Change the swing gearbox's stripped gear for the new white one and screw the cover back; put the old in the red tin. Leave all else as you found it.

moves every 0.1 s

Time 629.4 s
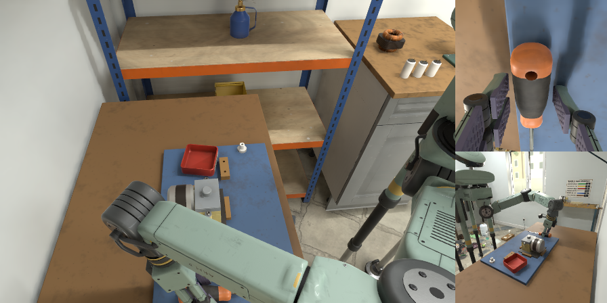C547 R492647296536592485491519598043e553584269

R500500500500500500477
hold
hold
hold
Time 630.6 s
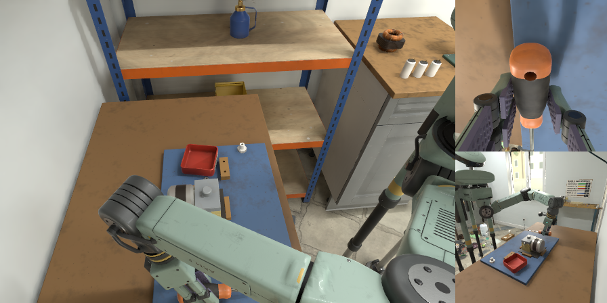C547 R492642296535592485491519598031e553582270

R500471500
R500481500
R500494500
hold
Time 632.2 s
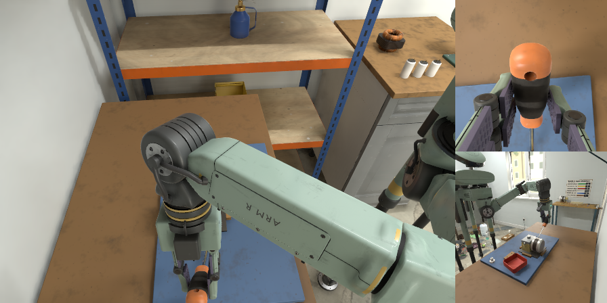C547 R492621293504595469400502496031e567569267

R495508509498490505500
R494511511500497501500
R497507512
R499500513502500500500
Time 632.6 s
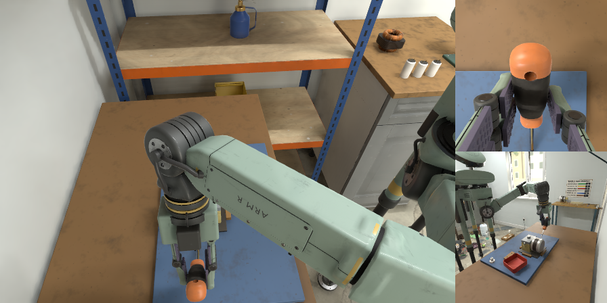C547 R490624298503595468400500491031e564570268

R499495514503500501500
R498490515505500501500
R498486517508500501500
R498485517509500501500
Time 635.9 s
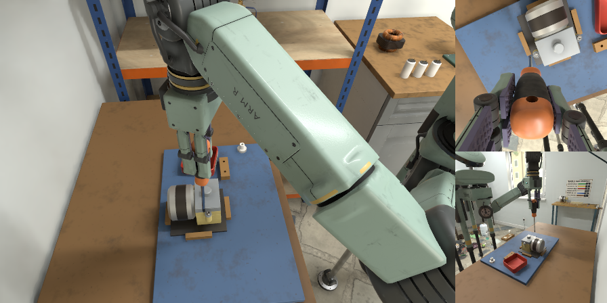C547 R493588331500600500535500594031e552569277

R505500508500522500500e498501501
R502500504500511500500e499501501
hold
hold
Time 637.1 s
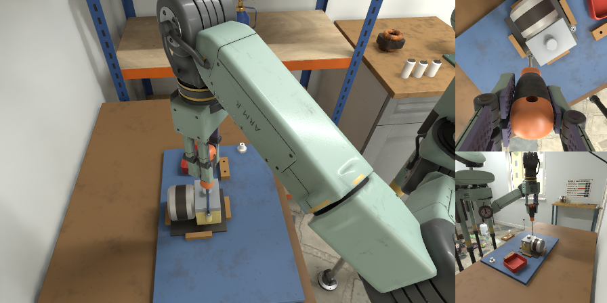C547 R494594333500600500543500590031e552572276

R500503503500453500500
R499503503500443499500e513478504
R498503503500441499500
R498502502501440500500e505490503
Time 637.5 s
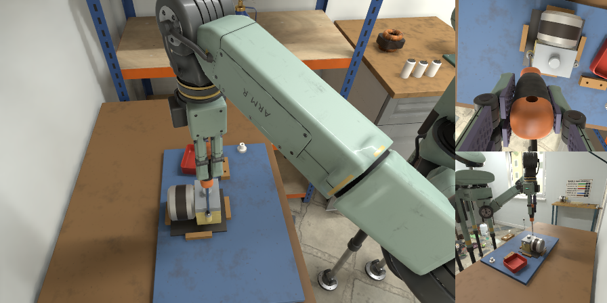C547 R494595335500600500462500593031e557564277

R498502502500440500500e497502501
R497502502500440499500e495504501
R496502501501441499500e498500502
R497502500501439500500e498501501
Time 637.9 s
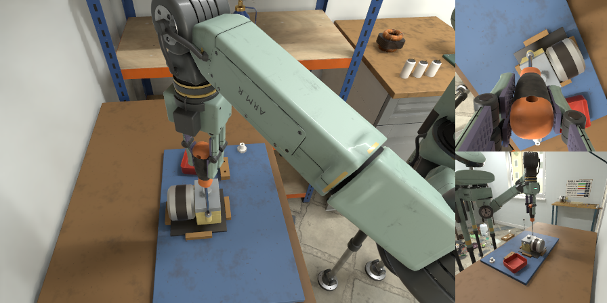C547 R493595335500600500404500529031e556563278

R497502500500440500500e498502500
R497502499500440500500e498502500
R497502498500440500500e499502500
R498502497501439500500e502498500
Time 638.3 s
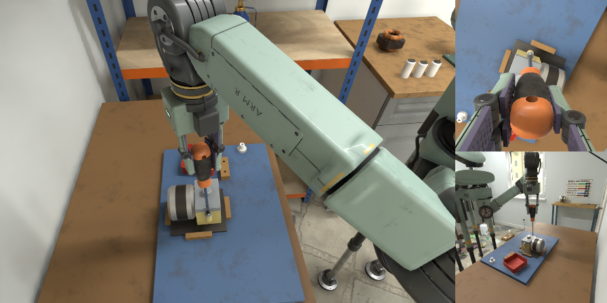C547 R492595335500600500417500444031e555564278

R498502497500439500500e501500499
R499502497500441500500e500503498
R500502497500441500500e501501498
R501502497500440500500e502501497
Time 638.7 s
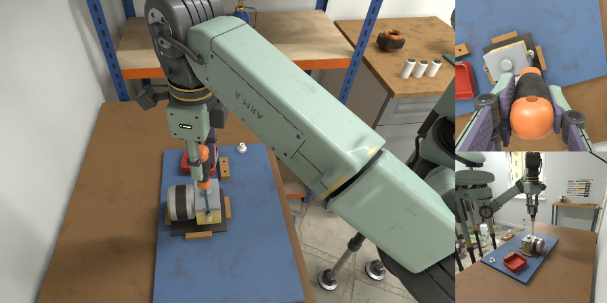C547 R491595333500600500491500400031e556564278

R501502497500439500500e502501497
R501502497500441500500e502501498
R502502498500441499500e502501498
R503502499500440500500e503499498
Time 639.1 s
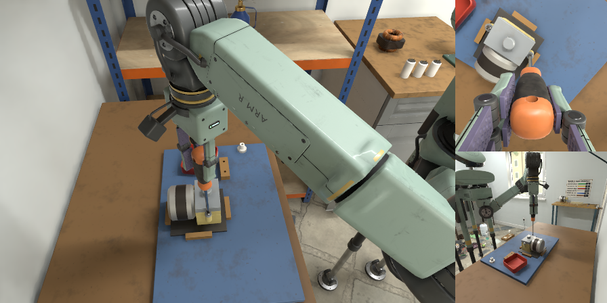C547 R492594332500600500572500430031e557564277

R503502500500445500500e501502498
R501502500500466499500
R500502500500488499500
hold
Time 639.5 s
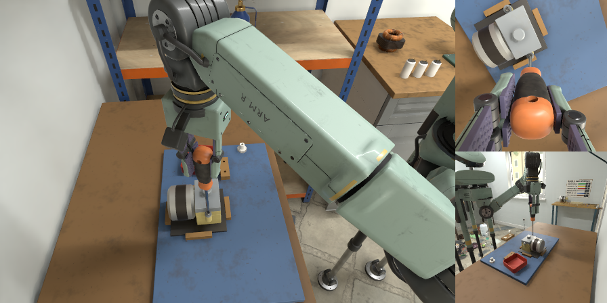C547 R493594332500600500594500465031e558564277

hold
R500498500500506500500
R499494500500515500500
R498493501500532500500e488511501
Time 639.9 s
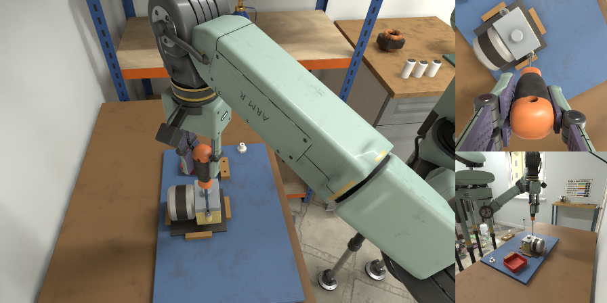C547 R492593332500600500587500450031e557564277

R498496501500548499500e484518500
R497500502500555499500e484520500
R497500502500557500500e491511501
R498500502500557500500e495505502
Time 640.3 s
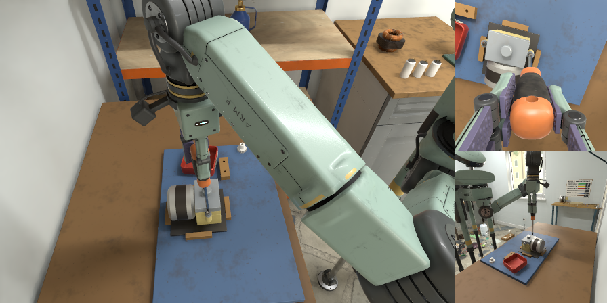C547 R491593333500600500522500403031e551571277

R499499503500558500500
R500500503500558501500e494506501
R500501503500558500500e498501501
R501500503500558500500e500499501
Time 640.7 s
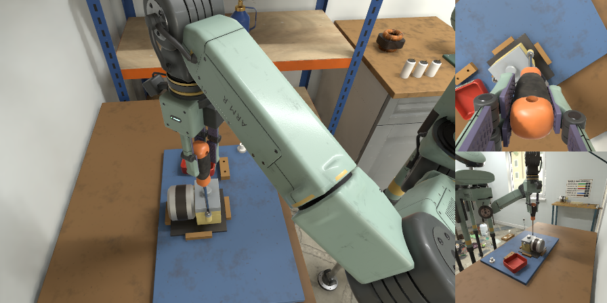C547 R491593334500600500441500420031e549573278

R501499503500557500500e499500501
R502499502500558500500e500500500
R503500502500558500500e500500500
R503500502500557500500e501500499
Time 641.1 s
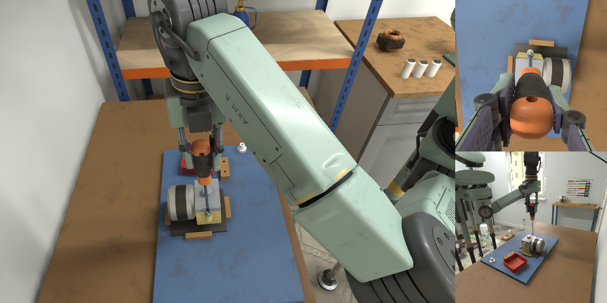C547 R492593335500600500400500493031e549573278

R503500501500558500500e501500499
R503500500500558499500e501500499
R503500499500558499500e501500499
R503500499500559500500e502499498
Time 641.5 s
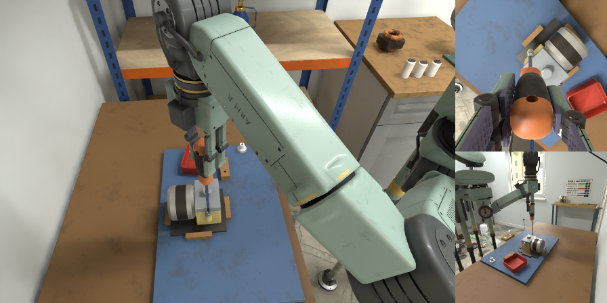C547 R493593335500600500430500571031e549573278

R502500498500558500500e503499498
R502499497500558500500e502500498
R502499497500558500500e502500498
R501500497500558500500e502500498
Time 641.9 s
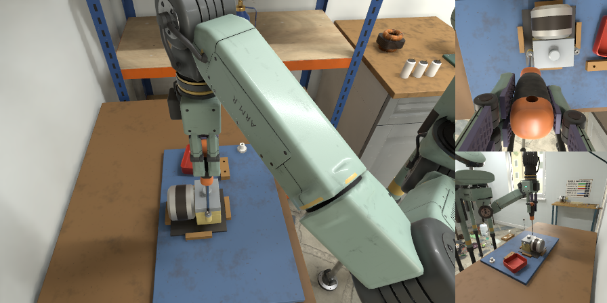C547 R494592334500600500510500600031e550573277

R500501498500555500500e502500499
R500504499500533500500
R500506499500513500500
R500505499
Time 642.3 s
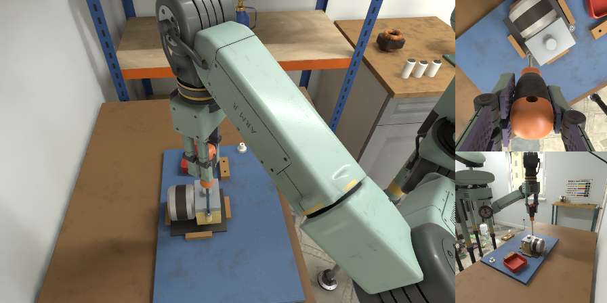C547 R494594333500600500549500587031e550574276

R500503500500496500500
R500502502500475500500
R500502503500453500500e511482501
R499502503500442500500
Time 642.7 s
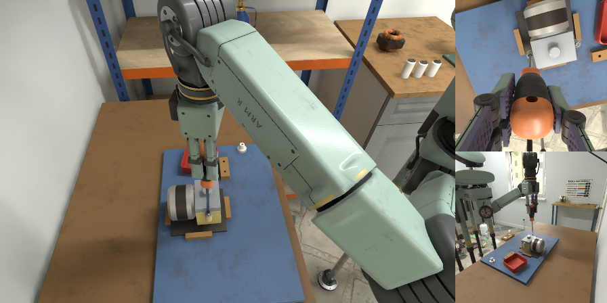C547 R494594334499600500504500600031e553571276

R498502503500441500500
R497502502500441499500
R497502502501440500500e504491503
R498502501500440500500e500499501
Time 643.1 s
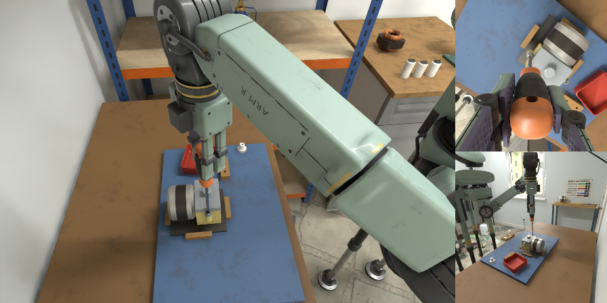C547 R493594335500600500426500567031e557563278

R497502501500439500500e497502501
R497502500500440500500e496504500
R497502500500441500500e499500501
R497502499500440500500e499501500
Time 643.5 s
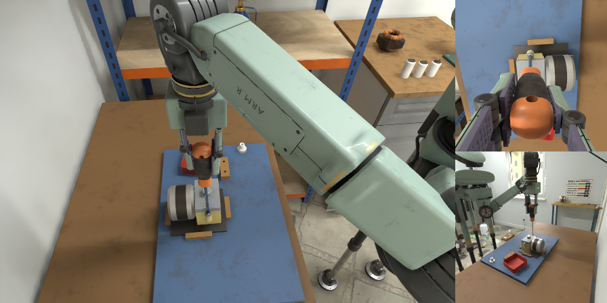C547 R492594335500600499401500486031e556563278

R497502498501439500500e498503499
R498502497501439500500e501500499
R498502497500441500500e500502499
R499502497500440500500e502499499
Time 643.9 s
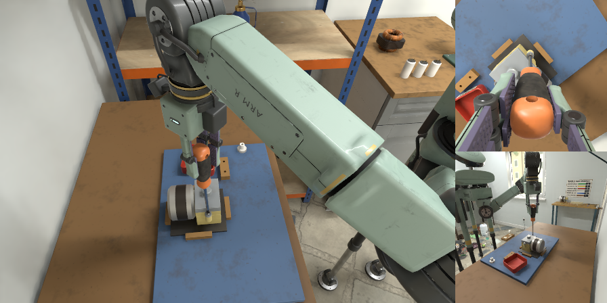C547 R491594334500600500449500414031e556564278

R500502497500441500500e502499499
R501502497500440500500e500504497
R501502497500440500500e502500498
R501502497500440500500e502500498
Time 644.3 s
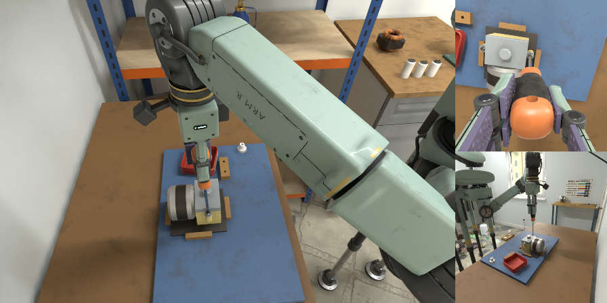C547 R492594333500600500535500406031e557563278

R502502498500440500500e501502498
R503502499500441500500e503499499
R503502499500444500500e501501498
R501502500500466499500e498505498
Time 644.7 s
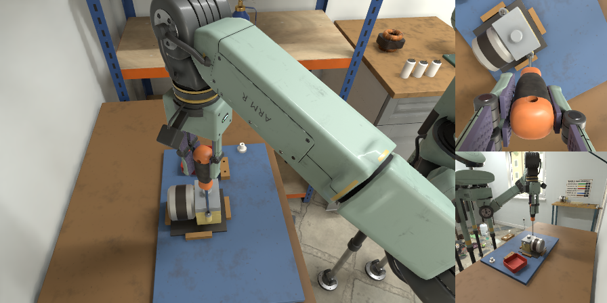C547 R493594332499600500592501461031e558564277

R500502500500487499500
hold
hold
R500497500500506500500
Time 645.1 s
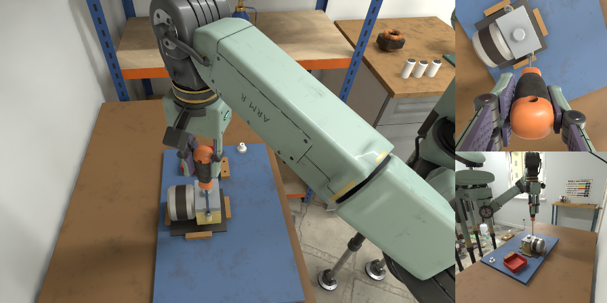C547 R493594332500600500594500465031e557564277

R499493500500515500500
R498494500500532499500
R497497501500549500500
R497500502500556500500
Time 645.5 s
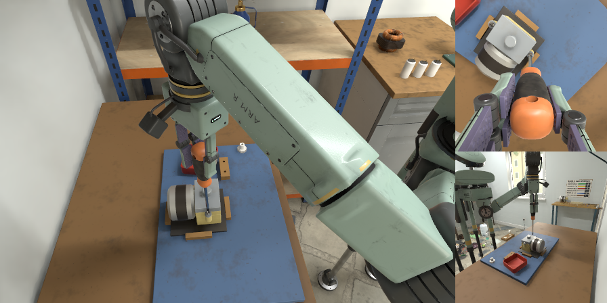C547 R492592332500600500561500421031e554568277

R498500502500558500500e490510501
R498500502500558500500
R499499503500559500500e493508502
R499500503500557500500e496504502
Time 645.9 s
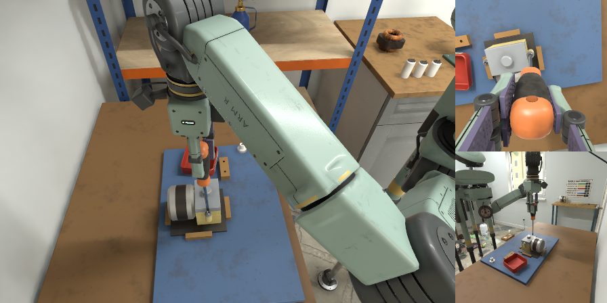C547 R491593333500600500479500402031e549572278

R500500503500558500500e498501502
R501500503500557500500e499500501
R502500503500559500500e499500501
R502499503500558500500e500500500
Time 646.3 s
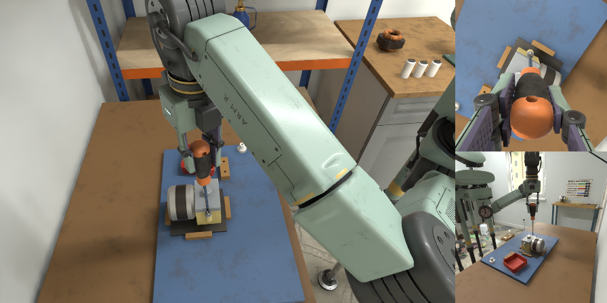C547 R492592335500600500412500452031e549573278

R502500502500558500500e500500500
R503500502500558500500e501500499
R503500501500558500500e501500499
R503499500500558500500e501500499
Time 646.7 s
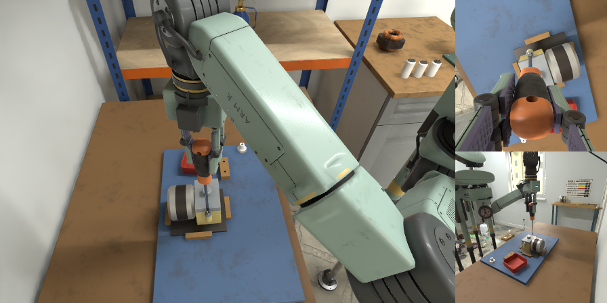C547 R493592335500600500407500536031e549573278

R503500499500558499500e502500498
R503500499500557499500e502499498
R503500498500558500500e502500498
R502500497500559500500e503500498
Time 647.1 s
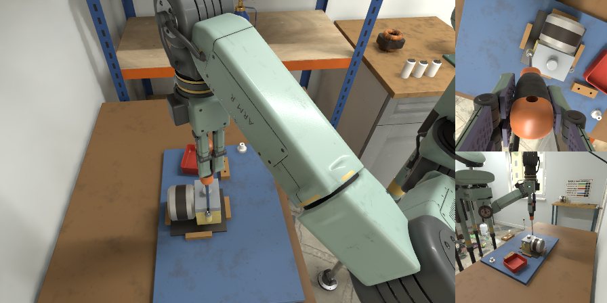C547 R494593335500600500467500594031e550573277

R501500497500558500500e502500498
R501499497500558500500e502499498
R501500498500553500500e502500498
R500503499500534500500
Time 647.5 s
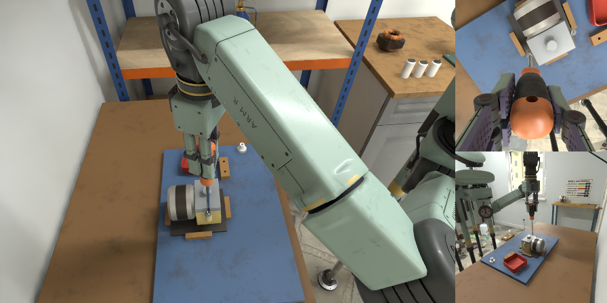C547 R494593333500600500544500590031e551573276

R500506499500513500500
R500506500
R500504500500496500500
R500503502500475500500
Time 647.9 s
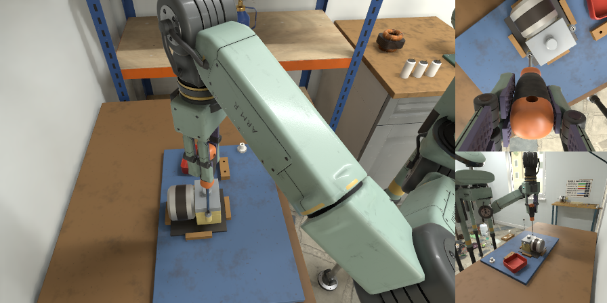C547 R494594333499600500543500590031e550574276

R499503503500453500500e511482502
R499502503500443499500
R498502502501441500500e509485503
R498502502500440500500
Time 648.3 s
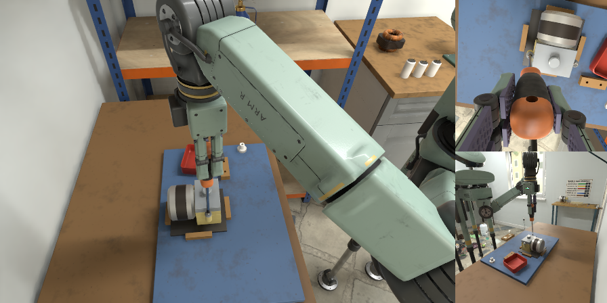C547 R494594335500600500462500592031e555567277

R497502502500440500500e507486504
R497502501500440500500e500497502
R497502500500441500500e499500501
R497502500500439500500e499500501
